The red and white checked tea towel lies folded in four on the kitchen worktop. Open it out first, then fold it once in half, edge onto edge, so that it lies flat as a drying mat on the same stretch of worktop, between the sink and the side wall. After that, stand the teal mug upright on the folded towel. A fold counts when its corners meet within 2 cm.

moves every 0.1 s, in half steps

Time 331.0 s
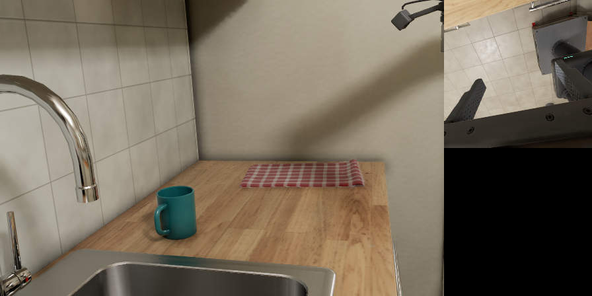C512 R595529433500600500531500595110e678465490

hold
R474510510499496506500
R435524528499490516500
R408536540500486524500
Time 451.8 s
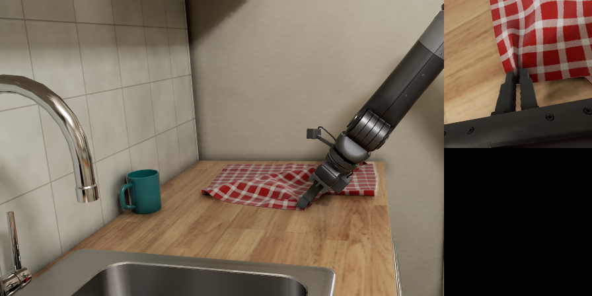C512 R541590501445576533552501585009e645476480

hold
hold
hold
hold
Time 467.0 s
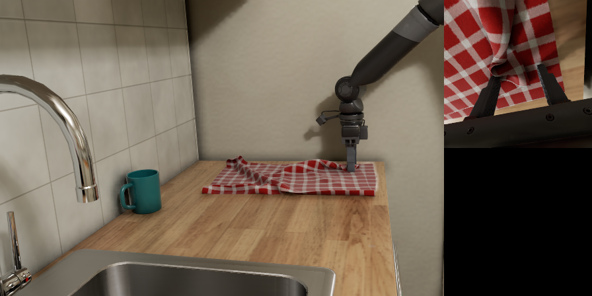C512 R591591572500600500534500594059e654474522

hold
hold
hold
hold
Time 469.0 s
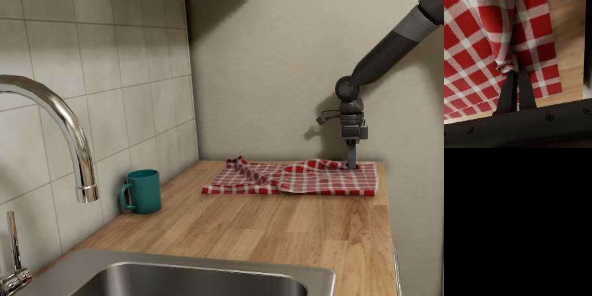C512 R591591572500600500534500594005e655474522

hold
R500502500
hold
R500502500500500500490
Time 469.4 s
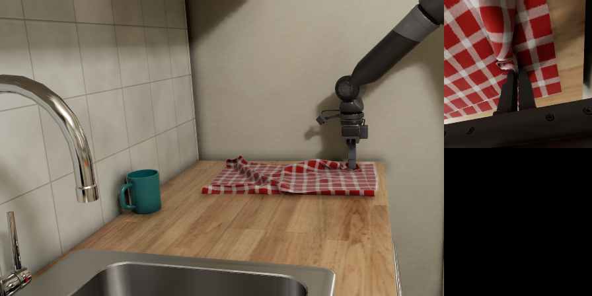C512 R591591572500600500534500594005e655473522

hold
hold
hold
hold
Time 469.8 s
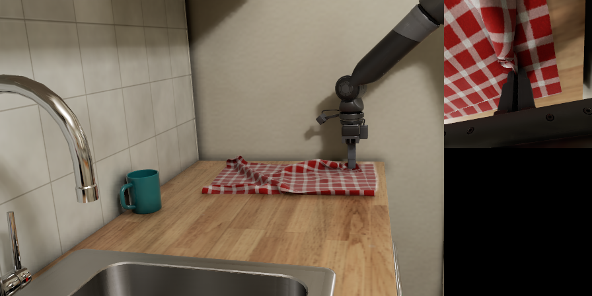C512 R591591572500600500534500594004e655473522

hold
hold
hold
hold
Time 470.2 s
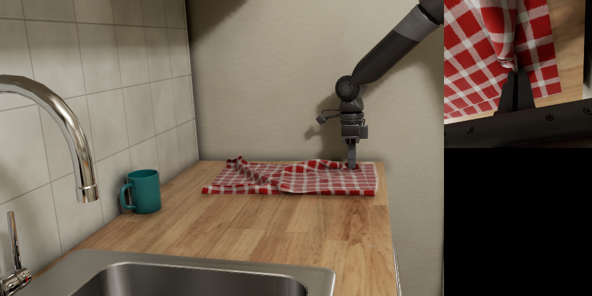C512 R591591572500600500534500594004e655473522

R505490495
R512476488
R519474481500508500500
R524484478500516500500
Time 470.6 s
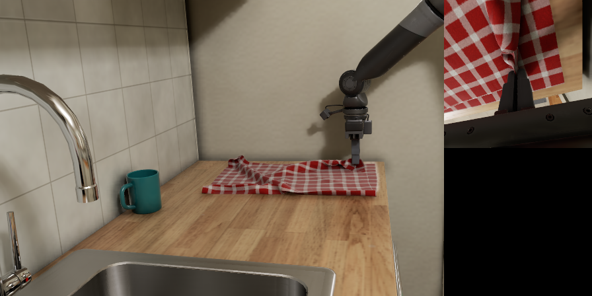C512 R594587569500600500538500593002e658472519

R524494476498520500500
R524502478498518500500
R521512483
R516518486
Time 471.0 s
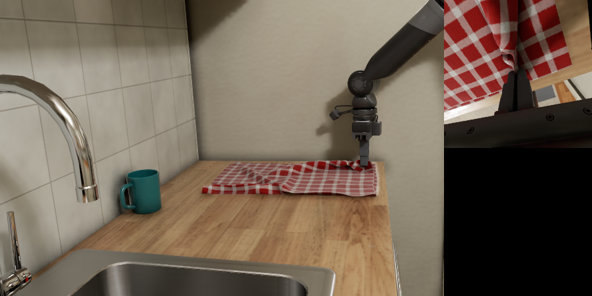C512 R598588565500600500546500589002e662470516

R509514493
hold
hold
hold
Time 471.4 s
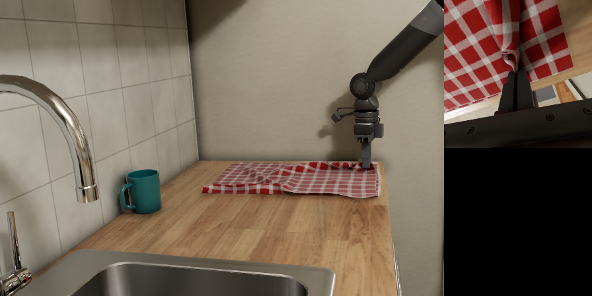C512 R599589565500600500546500589002e662470516

hold
R500502500500502500510
hold
hold
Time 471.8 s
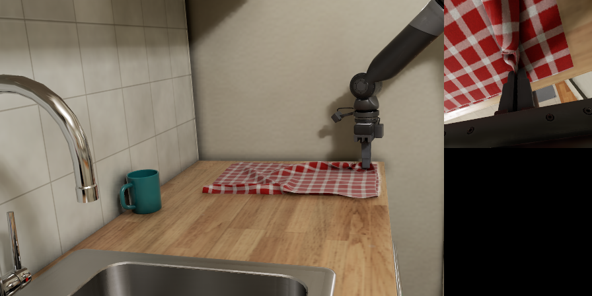C512 R599589564500600500547500588007e662470516

hold
hold
hold
R500486500
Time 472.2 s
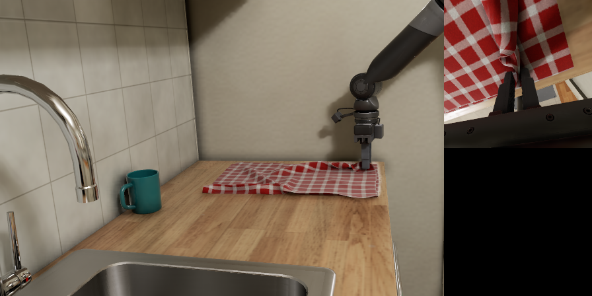C512 R599589565500600500547500588012e662470516

R498462500
R485454493504498499500
R462472484511494496500
R445494479513492492500
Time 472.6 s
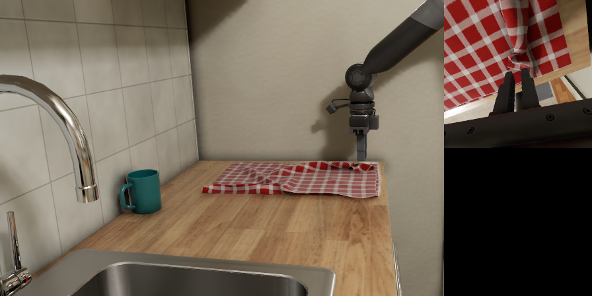C512 R594582562502600505545495589012e664469514

R441506478516492490500
R452518484513496494500
R475534492507498497500
R494540501
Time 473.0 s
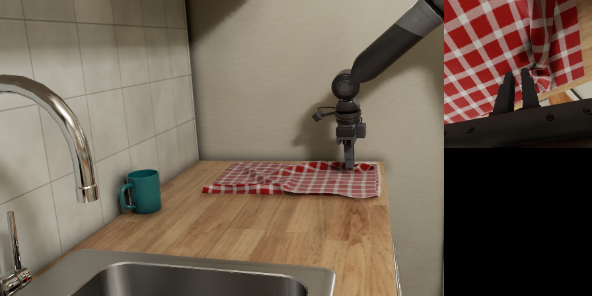C512 R586587560506599512542487590012e655472514

R500536502
R500522502
hold
hold
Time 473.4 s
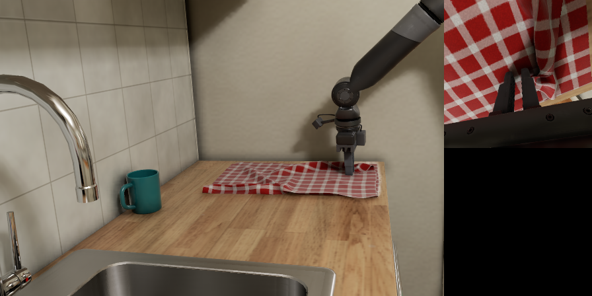C512 R586591560506599512542487590012e653473515

hold
hold
hold
R502502500500506500512
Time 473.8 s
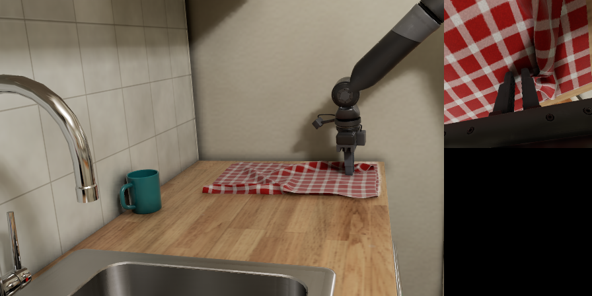C512 R586591560506599512542487590012e653473515

R502504500500510500525
R503502505495508503500
R506502511491504505537
R508504513491500505500
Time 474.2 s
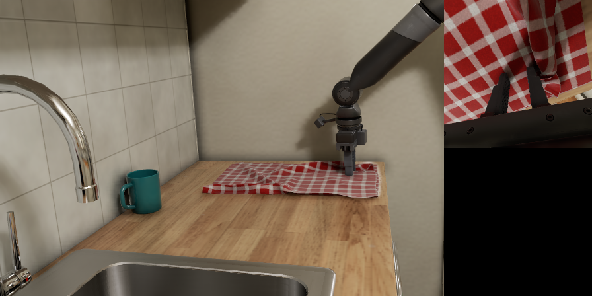C512 R587591562504600507547492588033e653473516

R506504511493500503533
R506504511
R508504513498500502527
R508504513498500502500
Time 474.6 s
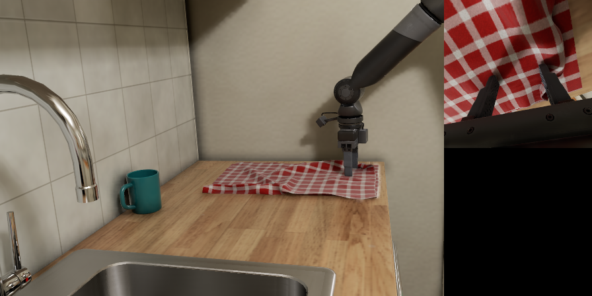C512 R588591564502600504547495588069e654473518

R508504513498500500522
R506504513498500500500
R506504511500500500517
R508504513500500500500
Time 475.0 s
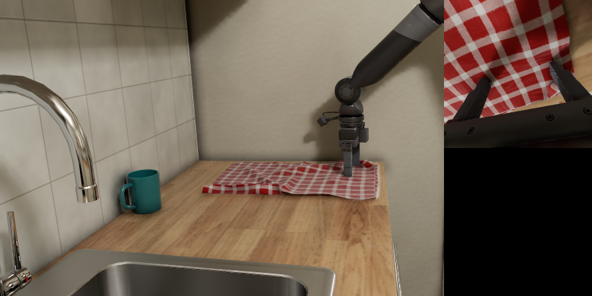C512 R590591567502600503547497588098e654473519

R508504513500500500516
R508504513
R508502513500500500500
R508502515
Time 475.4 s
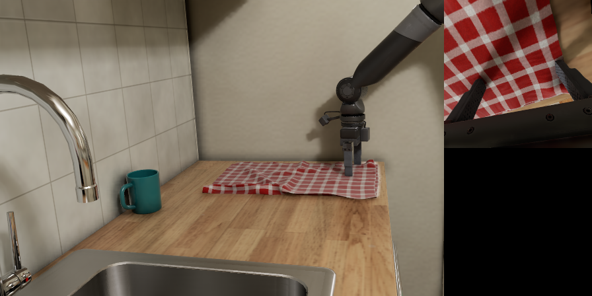C512 R591592569501600501547498588110e655473521

R508502515
hold
hold
hold
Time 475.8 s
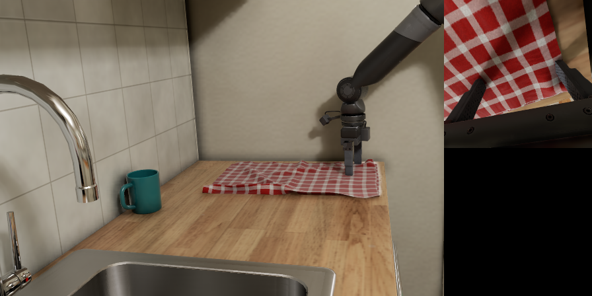C512 R592592571501600501547498588110e655473521

hold
R498478502504512501490
R493458503508526503490
R493458503512534504480
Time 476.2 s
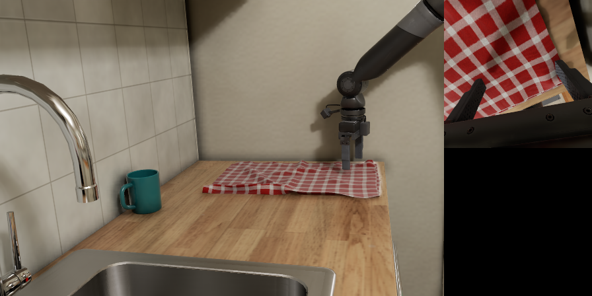C512 R591586571500600505557496582110e657472519

R495474503510536504472
R495482505510538504500
R495486505510538504470
R495486505509536506500
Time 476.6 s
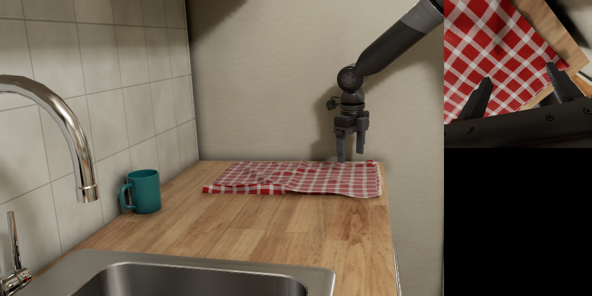C512 R590583572499599512578493563080e658471515

R497486506509536506479
R497486506509536506500
R497486506510536504490
R499490508510538504500
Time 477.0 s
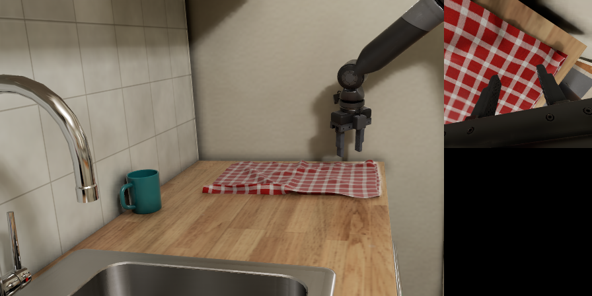C512 R589580573500598519592492539057e659470513

R498494510509538506493
R500500512509536506500
R502502514510536504493
R503506517510536504500
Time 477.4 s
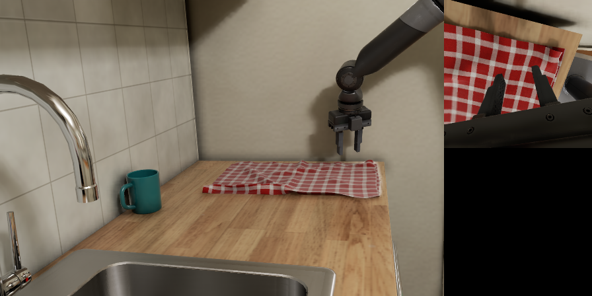C512 R589580576502597524598494516043e657471511

R501504516509536506494
R502504514509536506500
R502504514510536504493
R503506517510538504500
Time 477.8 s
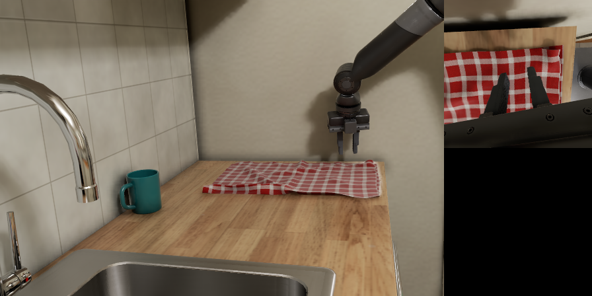C512 R590581579507595530599497486030e654472511

R504504515509534506500
R503502509506522503500
hold
hold
